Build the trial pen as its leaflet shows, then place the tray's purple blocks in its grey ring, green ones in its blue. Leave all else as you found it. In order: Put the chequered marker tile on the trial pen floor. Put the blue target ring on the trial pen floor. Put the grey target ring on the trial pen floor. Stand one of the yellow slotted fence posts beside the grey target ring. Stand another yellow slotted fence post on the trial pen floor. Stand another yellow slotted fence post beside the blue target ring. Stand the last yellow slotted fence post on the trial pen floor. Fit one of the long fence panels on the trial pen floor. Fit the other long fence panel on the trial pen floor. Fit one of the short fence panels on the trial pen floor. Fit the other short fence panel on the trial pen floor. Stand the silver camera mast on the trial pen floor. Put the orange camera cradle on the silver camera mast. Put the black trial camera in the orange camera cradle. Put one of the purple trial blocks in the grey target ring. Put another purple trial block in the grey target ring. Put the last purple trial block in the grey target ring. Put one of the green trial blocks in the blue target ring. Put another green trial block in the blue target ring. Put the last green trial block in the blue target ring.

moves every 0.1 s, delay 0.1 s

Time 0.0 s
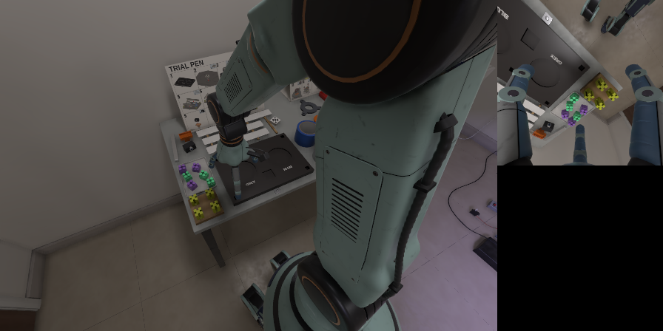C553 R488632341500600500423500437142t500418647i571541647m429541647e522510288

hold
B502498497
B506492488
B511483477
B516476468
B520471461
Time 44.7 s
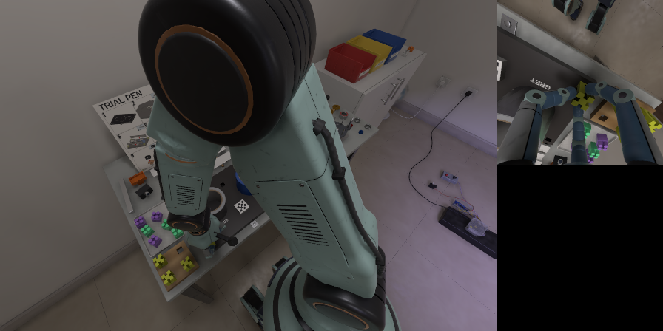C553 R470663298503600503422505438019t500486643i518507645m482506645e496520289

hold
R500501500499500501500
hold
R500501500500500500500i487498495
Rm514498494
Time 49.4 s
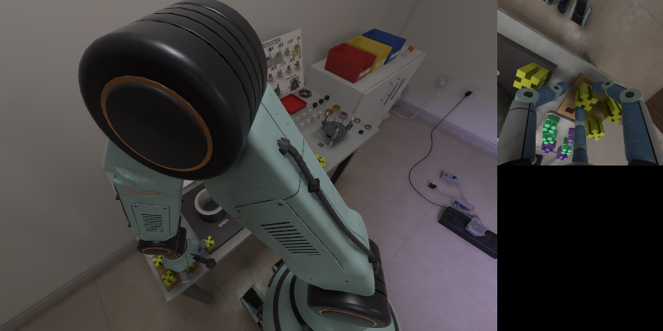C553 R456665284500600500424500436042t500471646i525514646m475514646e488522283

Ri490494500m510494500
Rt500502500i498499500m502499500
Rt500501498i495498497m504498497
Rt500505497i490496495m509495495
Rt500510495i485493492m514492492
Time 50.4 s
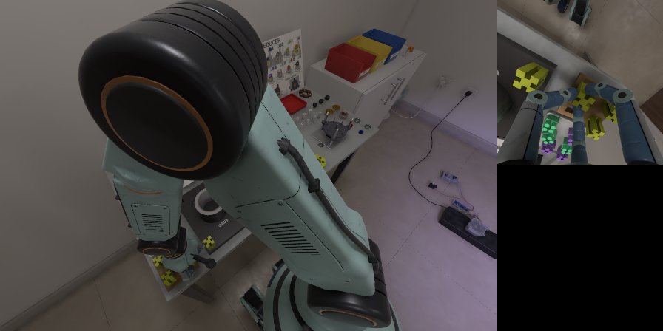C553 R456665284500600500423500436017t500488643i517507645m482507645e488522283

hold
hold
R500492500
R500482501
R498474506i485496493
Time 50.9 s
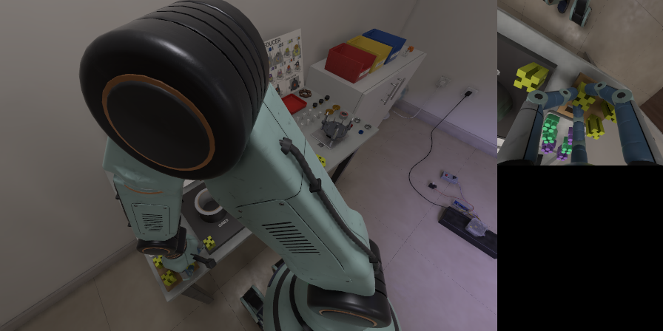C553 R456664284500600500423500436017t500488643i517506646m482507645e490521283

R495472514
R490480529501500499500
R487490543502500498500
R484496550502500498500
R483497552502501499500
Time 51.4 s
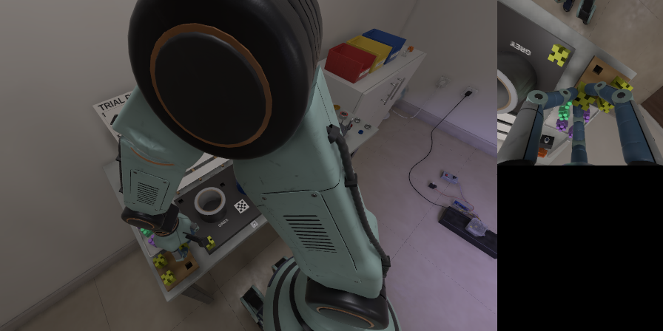C553 R451652298501600501424502435017t500488643i517506646m482507645e496519287

R483498552502501499500
R483498553502500498500
R483499552503500498500
R484500548
R488507539502500500500
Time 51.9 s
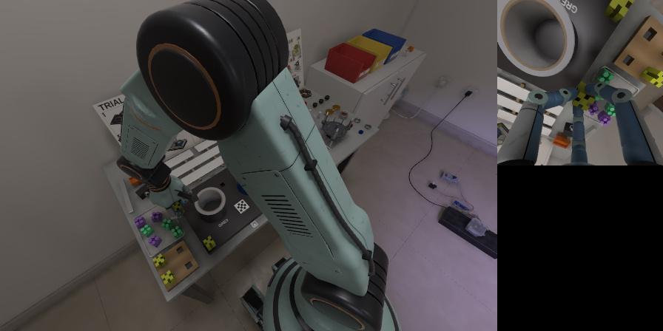C553 R442651326504600504423506436017t500488643i517506646m482507645e491526298

R492514527502500500500
R495517515
R498515505i484497493
R500509500501500500500
hold
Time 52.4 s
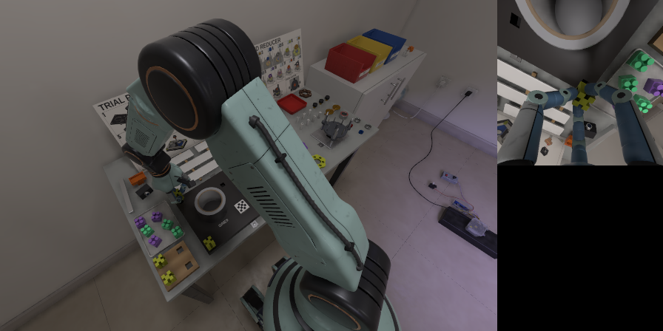C553 R438658337505600505423507436017t500488643i517507646m482507645e486532303

Rm515496493
hold
hold
R499502500499500501500
R499503501498500501500
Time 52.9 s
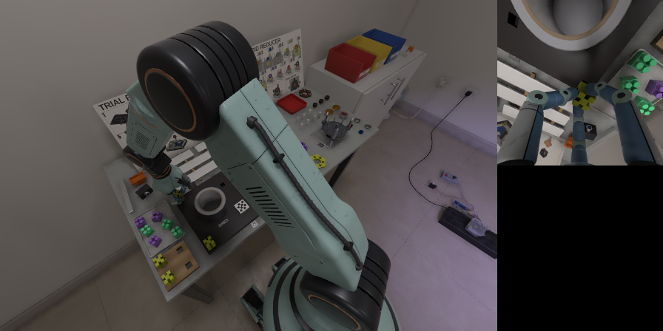C553 R438658337504600505423506436017t500488643i517507646m482507645e486533304

R500503501498500501500
R500502500498500501500
R500502500
R500502500
R500503500
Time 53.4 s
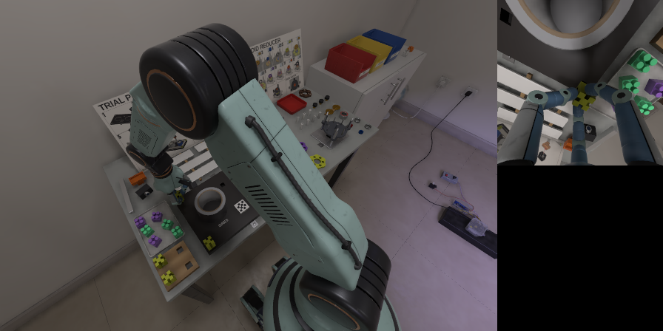C553 R438660337503600502423504436017t500488643i517507646m482507645e486533305

R500504500t500503499
R500505500
R500506500
R500507500
R500508500m516497493
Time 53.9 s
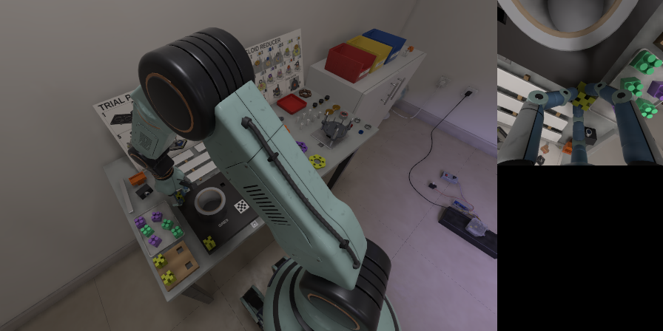C553 R438662337503600502423504436017t500488643i517507646m482507645e485535305

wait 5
R500501500t500501499i492498497m508498497
Rt500501500i499500500m501500500
Rt500498500i502501500m498501500
Rt500496500i503502500m497502500
Rt500491501i505504500m495504500
Rt500490503i505506501m495507501
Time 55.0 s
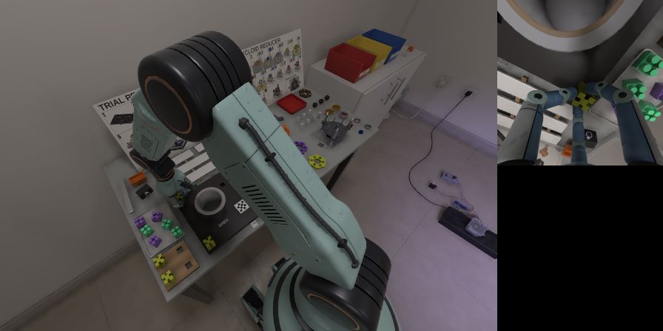C553 R438664337503600502423504436023t500485643i520508646m479508645e484536306

Rt500492503i503504501m497505501
Rt500495502i501503501m500503501
hold
Rt500498500
hold
Rt500499500
hold
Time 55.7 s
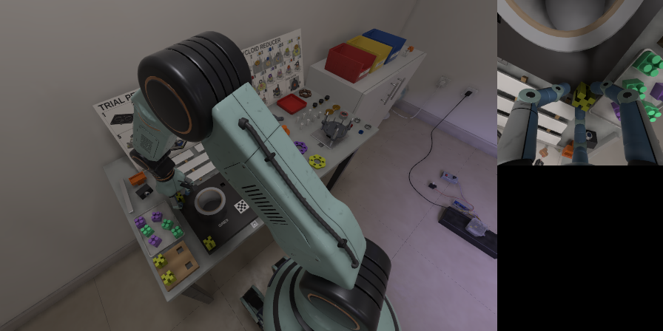C553 R438664337503600502423504436037t500474646i523513647m477513647e484536306

R500496500t500497500i502501500m498501500
R500489500
R500480498
R500473494
R499475483
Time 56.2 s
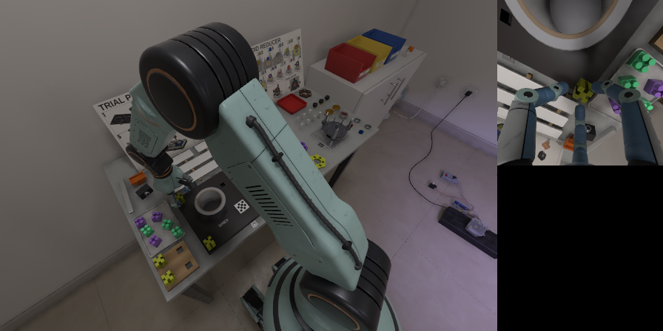C553 R438656335503600503423504436042t500471646i525514647m475514647e487531303

R497484469
R496492457499500500500
R496495452499500501500
R496496450499500501500
R497497448498501501500
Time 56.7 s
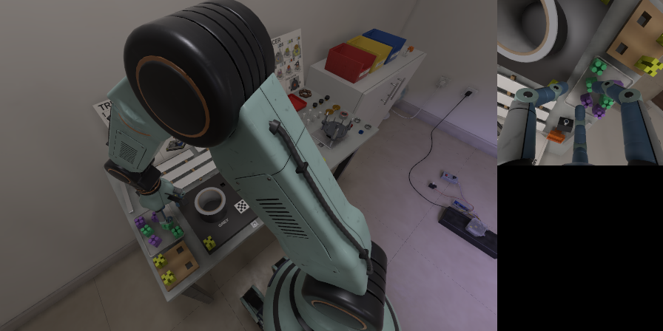C553 R436651313502600502423503436042t500471646i525514647m475514647e490524292

R496497448
R496497449
R497501455499500501500
R498508465498500501500
R498512478
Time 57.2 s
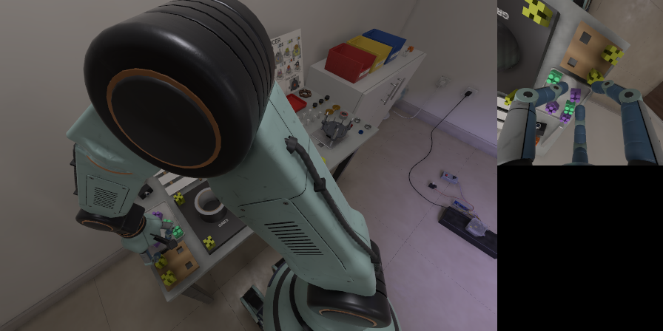C553 R435651288500600501422501437042t500471646i525514647m475514647e489522283

R499514489
R499511496
hold
hold
hold
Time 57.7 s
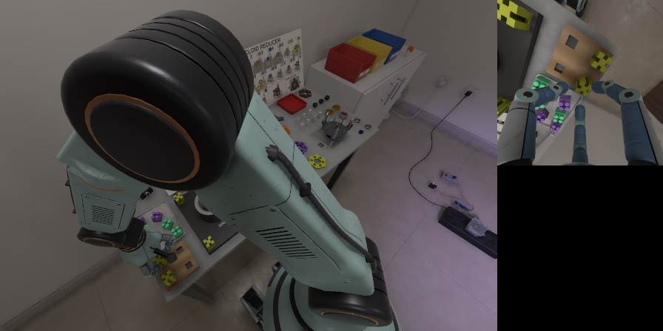C553 R434655285500600500422500437042t500471646i525514647m475514647e486524282

hold
hold
R501505500
R501511500
R500517501
R500519501
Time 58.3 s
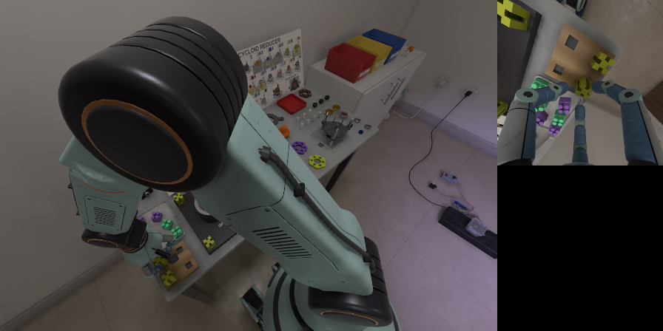C553 R435660286500600500422500437042t500471646i525514647m475514647e483526283

R500516500
R500511499
R500506500
hold
hold
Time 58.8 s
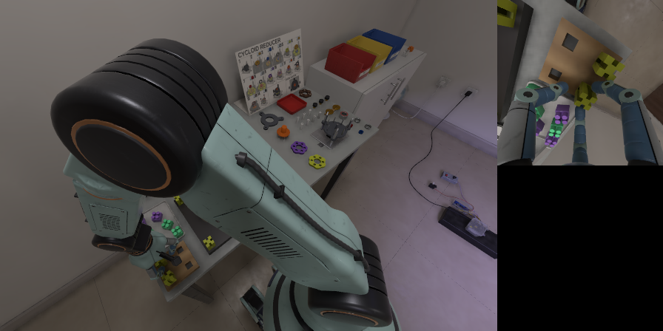C553 R435665286500600500422500437042t500471646i525514647m475514647e480529283

Rt500505500i494497500m505497500
Rt500511500i489494500m510494500
Rt500511500i489494500m510494500
Rt500501500i497498499m503499499
Rt500501498i493497496m506497496
Rt500505496i488494492m512495493
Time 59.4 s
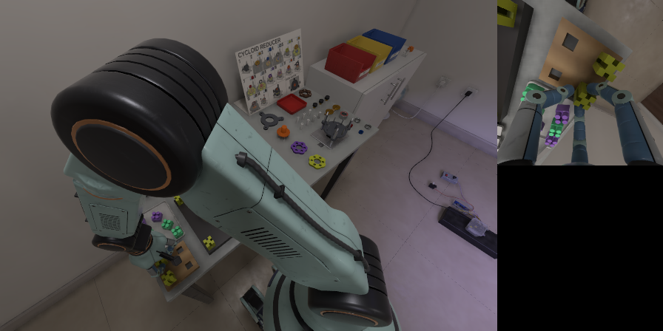C553 R435665286500600500422500437025t500481646i519510648m480510648e480529283

Rt500509496i485493492m515493493
Rt500507497
hold
hold
hold
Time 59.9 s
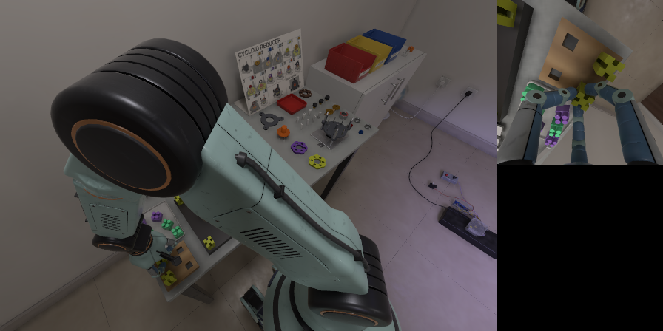C553 R435665286500600500422500437018t500486643i517506645m482506645e480529283

hold
R501492500t500503499i485495493m515496493
R501482500
R506472503
R513467508
R525470517501500499500i484496494m515496494
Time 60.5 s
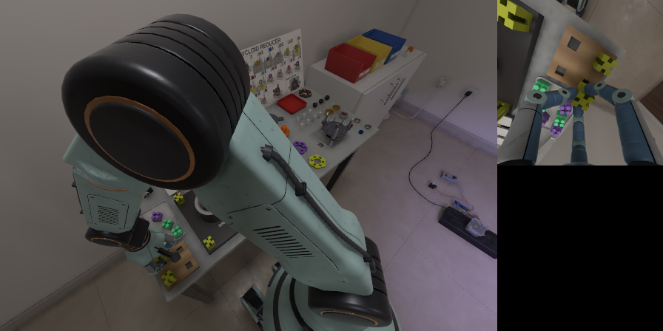C553 R438654287500600500422500437018t500487643i517506645m482506645e489522283

R536477525
R542482528t500503499
R544484528501500499500i484496493m516496493
R546486529t500504499i483496492
R546488530501500498500
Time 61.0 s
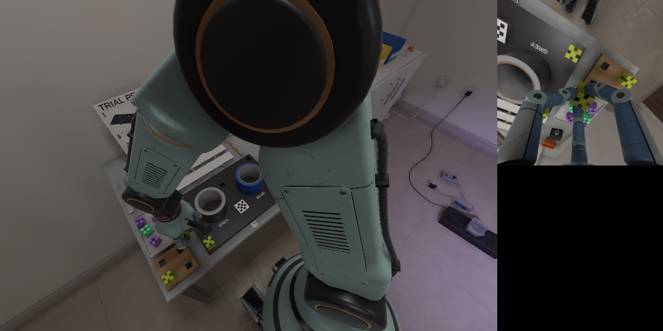C553 R460644302500600501423501437018t500487643i517505646m482506645e508512284

R546491531
R546493530501500498500m517495493
R546496530502500498500
R546499530t500504498i482495492
R547501531
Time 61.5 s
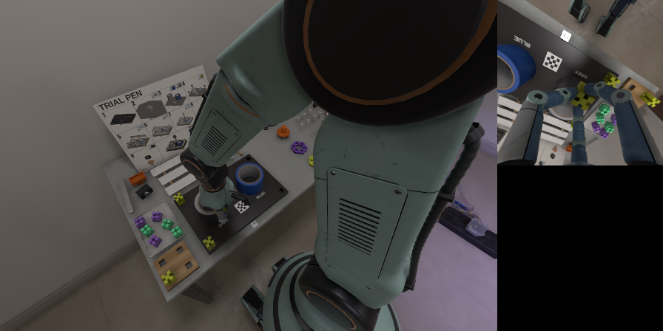C553 R484641318502600502423503437017t500487643i517506646m482506646e522508283

R547503531502500498500
R546506531
R547508531
R547510531501500498500
R546512530502500497500m518496492
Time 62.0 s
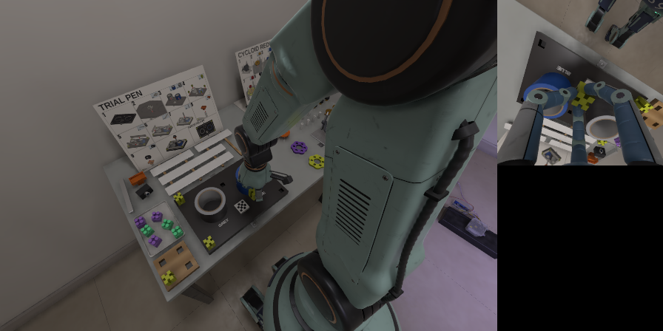C553 R510644334503600504423505437017t500487643i517506646m482506646e525509289

R546514529
R545516528i482496491
R536520524
R526523517
R514522509i482496492
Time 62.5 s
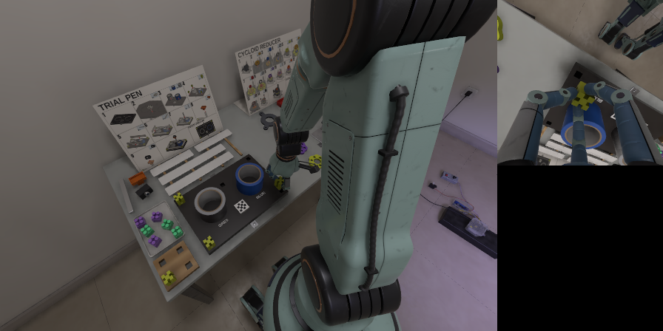C553 R530654347504600505423506437017t500487643i517506646m482506646e528515304

R505517504
R501509501501500499500
R500503500
hold
hold
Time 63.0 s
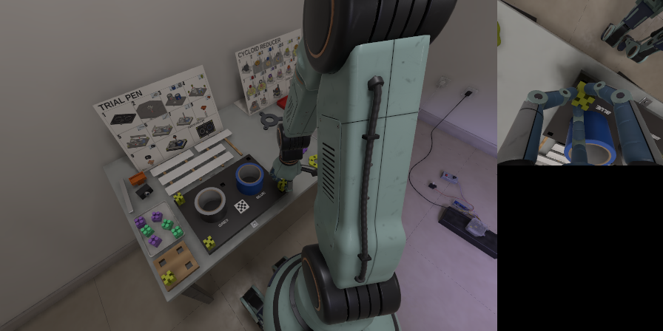C553 R531658348505600506423508437017t500487643i517506646m482506646e527517309

hold
R500502501500501501500i481497491
R500503501499501502500
R500503500
R500502500499500501500t500504499
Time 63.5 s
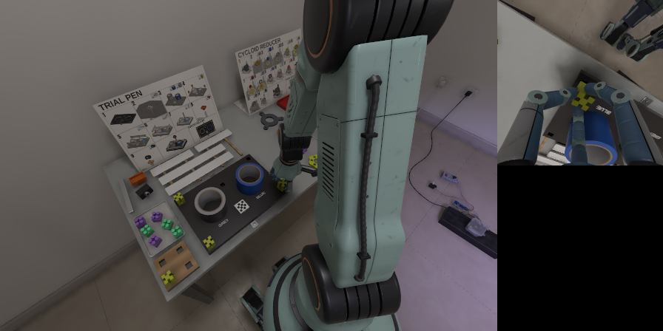C553 R531659348504600505422506438017t500487643i517506646m482506646e528518310

R500502500
R500503500m518497492
R500503500
R500504500
R500505500
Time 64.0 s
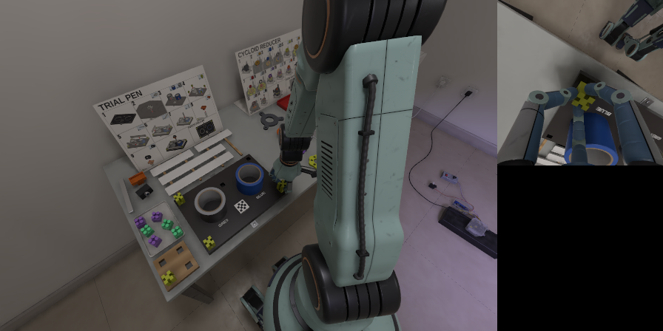C553 R531661348503600504422505438017t500488644i517506646m482507646e528518312

R500506500
R500507500
R500508500
hold
hold
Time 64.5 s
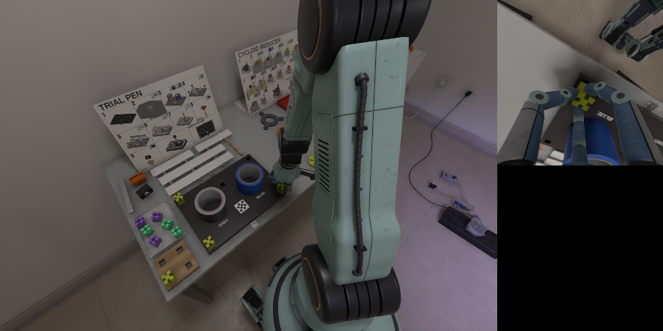C553 R531664348503600504422505437017t500488644i517506646m482507646e527521315

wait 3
Rt500502499i490498496m509498497
Rt500501500i499500500m501500500
Rt500498500i502501500m498501500
Rt500495500i503502500m497502500
Rt500490501i505504500m495504500
Rt500490502i505506500m495506500
Rt500492502i503505500m498504500
hold
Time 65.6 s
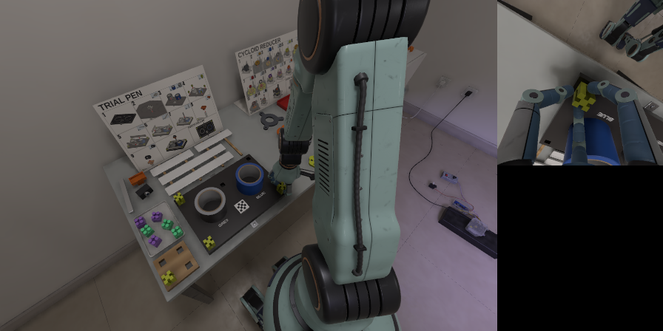C553 R531664348503600504422505438033t500477645i523511646m476512646e527521315

Rt500497501
hold
hold
R500492500t500497500i502501500m498502500
R499483500
R496473496
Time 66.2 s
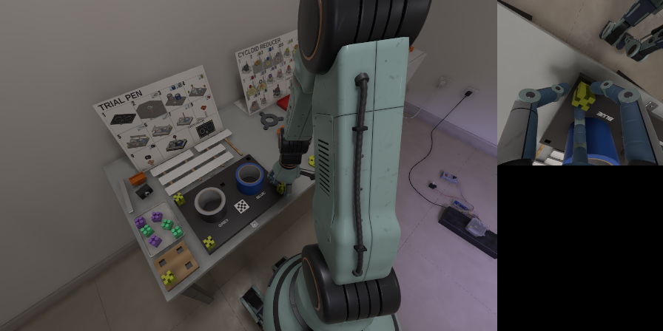C553 R531662348503600504422505438039t500472646i524513646m476513646e528519312

R491468492499500500500
R479471483
R467477474
R461481468
R460483466499500501500
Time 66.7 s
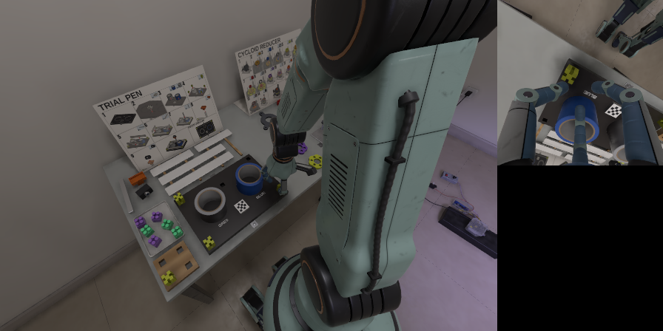C553 R520647339504600504422505438042t500471646i525514646m475515646e526510292

R460485466
R459487466
R457489465
R456492464498500502500
R457496464
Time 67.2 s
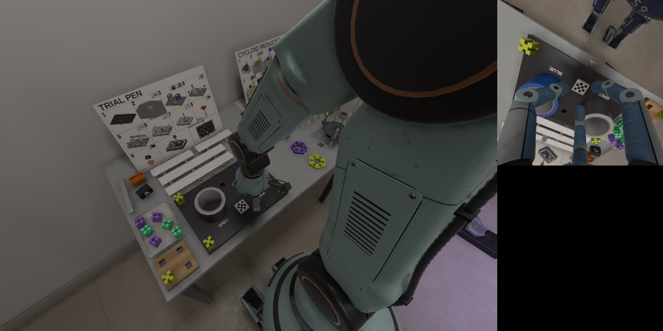C553 R501640323503600504422505438042t500471646i525514646m475515646e527507280

R457499464
R457501464
R456503464498499502500
R457506464
R457508464
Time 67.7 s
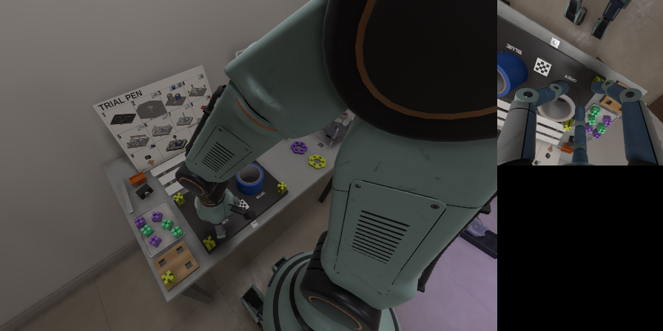C553 R476640301502600502422503437042t500471646i525514646m475515646e520508280

R457511464
R458513464498500502500
R458514464
R460516465
R466519471
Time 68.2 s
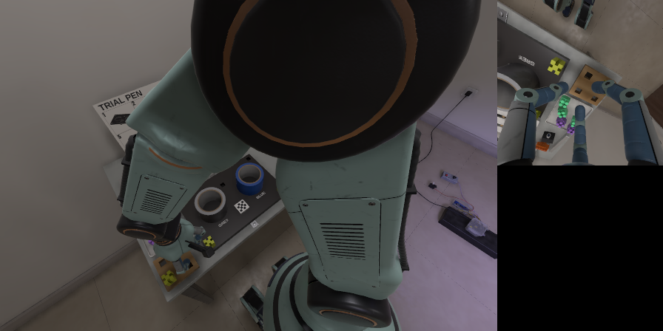C553 R453646282501600501422502437042t500471646i525514646m475515646e501514278

R474521478
R485520487
R494517495
R498510499499500501500
hold
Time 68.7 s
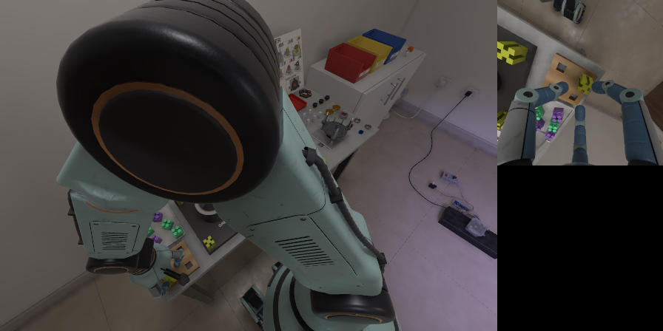C553 R444655275501600501422501437042t500471646i525514646m475515646e490520277

hold
hold
hold
R500505499500499500500
R500511499
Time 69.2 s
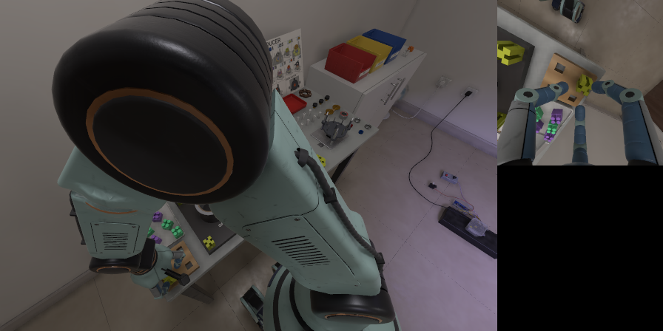C553 R444656274500600500423500437042t500471646i525514646m475515646e489520277

R500516500499499500500
R500519500
R500517500
R500512499
hold
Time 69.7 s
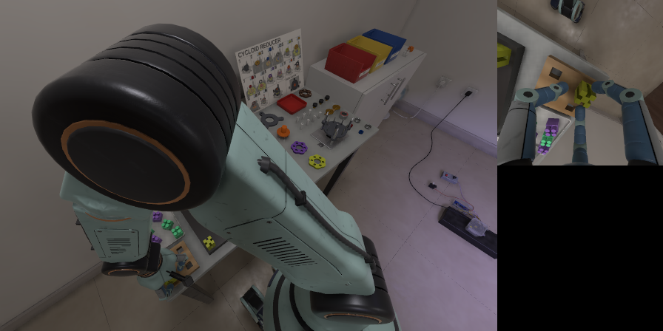C553 R444665274500600499423500436042t500471646i525514646m475515646e483525278

R501501500
hold
Rt500511500i490495500m509495500
hold
Rt500511500i490495500m510494500
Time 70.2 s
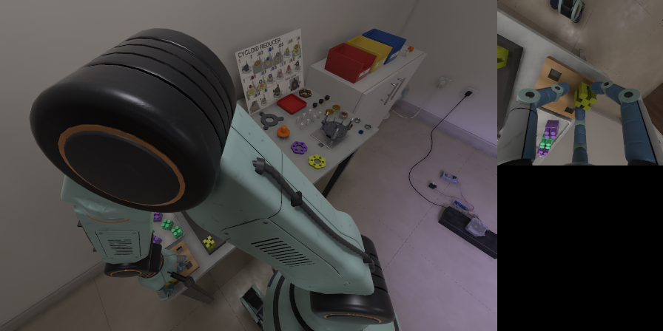C553 R444665274500600499423500436033t500476647i522512646m478513646e483525278

Rt500505500i500501500m500501500
Rt500500499i497499499m503499499
Rt500503498i492496496m508497496
Rt500507496i486493493m514493493
Rt500509496i484492492m516492492
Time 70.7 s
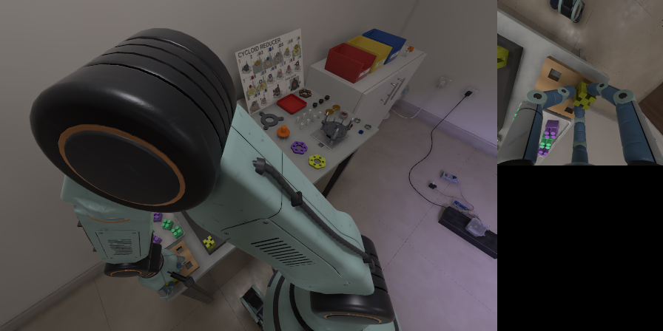C553 R444665274500600499423500436021t500486644i518508646m481509646e483525278

hold
hold
Rt500505498i484494493m515495494
hold
hold
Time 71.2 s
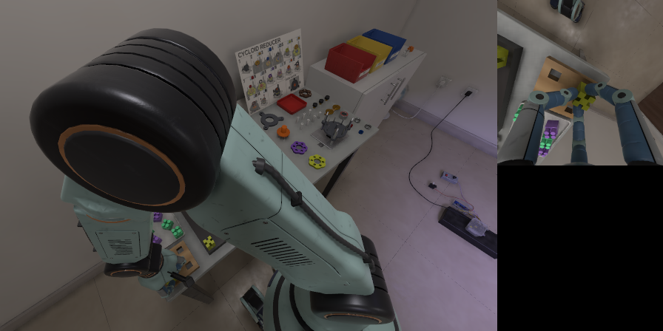C553 R444665274500600499423500436017t500488644i517507646m482507646e483525278

R500492500m516495493
R500483501
R501473504
R501466510i483495493m516496493
R504467523i483495492
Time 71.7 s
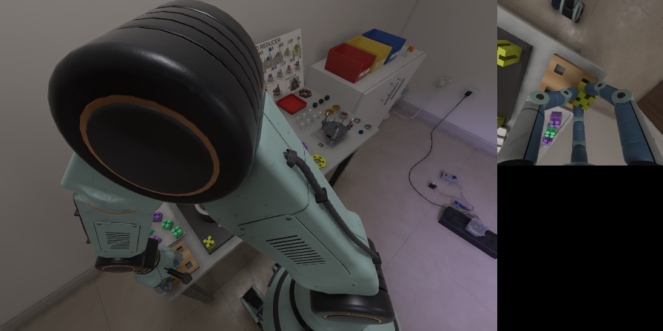C553 R444654276500600499423499436017t500488644i517507646m482507646e492519278

R506472537
R507476546501500499500
R508478549
R509480549
R510481549
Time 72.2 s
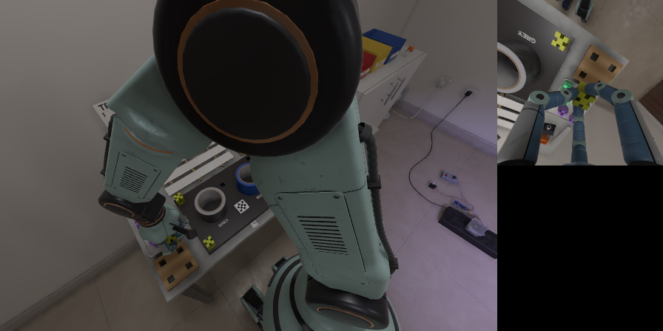C553 R448641300500600499423500436017t500488644i517507646m482507646e504514284

R512483550m517496493
R514485551501500499500
R517489550
R519493550
R521496549501501499500
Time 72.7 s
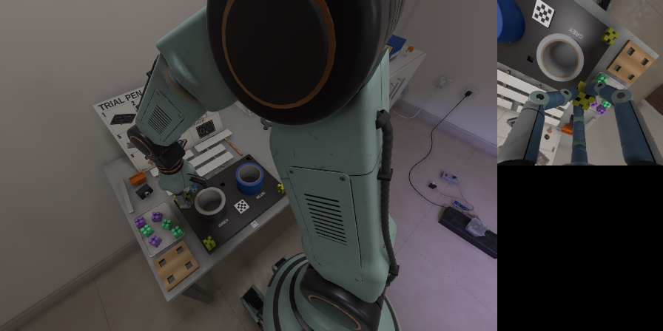C553 R456633327500600500423500436017t500488644i517507646m482507646e509514290

R523499549
R525502549502500499500
R527505547
R528508545501500499500
R529510544
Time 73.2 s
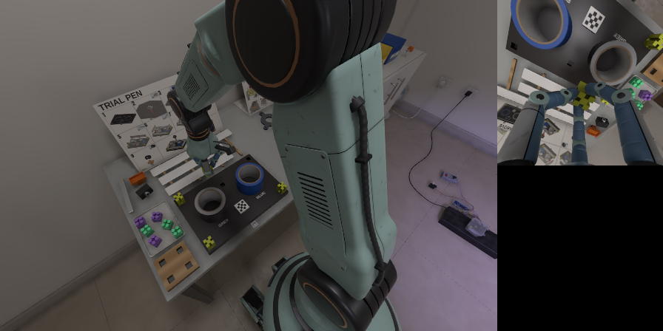C553 R470634352501600500423501436017t500488644i517507646m482507646e511517300

R531514542i482495492
R533517540501500499500m517497493
R534519539m517497492
R534520537501501499500i482496492
R534521537
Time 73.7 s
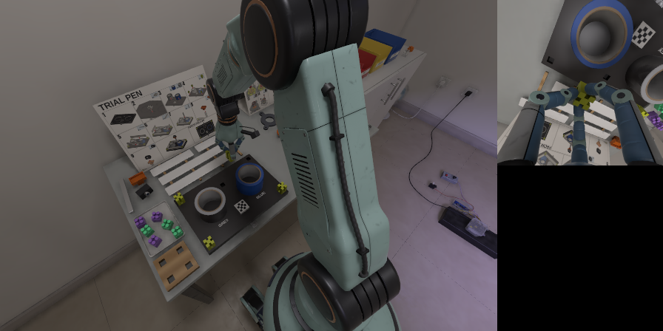C553 R487643374502600500423502437017t500488644i518507646m483508646e513524314

R533522535501500499500
R526525528
R518527519501500499500
R509523509
R502516502
